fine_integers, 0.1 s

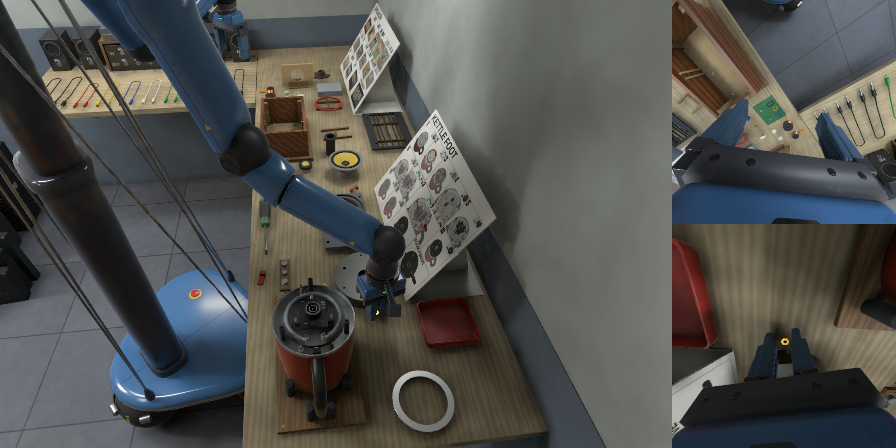R 259 -593 21, 0 0 -100, -92 38 0, 22. L 520 309 271, 0 0 -100, -16 99 0, 94. Base. Camera -184 -921 841, 49 51 -70, 72 -69 0
25878,-59286,2149,-17461,26088,-37,2245,52042,30854,27074,2508,-31308,2,9400,0,0,0

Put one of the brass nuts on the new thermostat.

25891,-59287,1619,-17451,26099,-78,2245,52028,30877,27074,2508,-31307,8,9400,9,-13,1
